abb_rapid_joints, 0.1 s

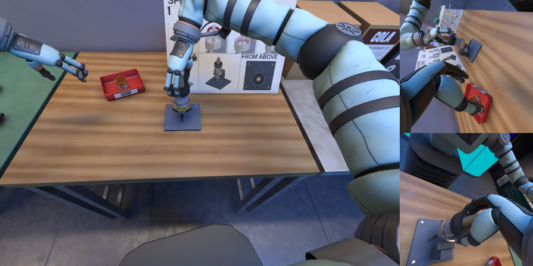R joints 96 41 -70 67 -88 114 56, 511 -72 142, -1 -1 -100, -71 71 0, 43, tips 5 11 103, 21 65 105, 4 68 105. L joints 72 57 -34 81 -109 100 79, 585 210 164, 33 -2 -94, 16 99 4, 62, tips 13 -2 105, 18 -77 106, 4 -76 105. Torso joints 221. Base. Camera 149 -20 453, 55 -17 -82, -24 -97 4
T_ROB_R: MoveAbsJ [96.1,41.2,-69.8,67.3,-88.3,114.4,56.4], vmax, fine, tool0;
T_ROB_R: g_MoveTo 43.0;
T_ROB_R: Set_thumb [4.7,10.7,103.5];
T_ROB_R: Set_index [20.7,64.8,105.0];
T_ROB_R: Set_middle [4.4,67.8,105.2];
T_ROB_L: MoveAbsJ [71.9,57.2,-33.6,80.7,-109.1,99.9,79.0], vmax, fine, tool0;
T_ROB_L: g_MoveTo 61.5;
T_ROB_L: Set_thumb [13.0,-2.2,104.8];
T_ROB_L: Set_index [17.6,-76.6,105.5];
T_ROB_L: Set_middle [3.5,-76.0,105.1];
Set_torso [221.3];
Set_base [0.0,0.0,0.0];

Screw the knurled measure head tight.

T_ROB_R: MoveAbsJ [94.2,42.7,-67.0,70.1,-87.7,109.7,65.0], vmax, fine, tool0;
T_ROB_R: g_MoveTo 27.9;
T_ROB_R: Set_thumb [22.7,44.7,94.5];
T_ROB_R: Set_index [16.7,44.8,100.0];
T_ROB_R: Set_middle [3.3,55.1,102.1];
T_ROB_L: MoveAbsJ [71.8,57.2,-33.6,80.7,-109.0,99.9,78.9], vmax, fine, tool0;
T_ROB_L: g_MoveTo 61.9;
T_ROB_L: Set_thumb [13.1,-1.4,104.8];
T_ROB_L: Set_index [17.6,-76.7,105.5];
T_ROB_L: Set_middle [3.6,-75.9,105.9];
Set_base [0.0,-0.1,0.0];
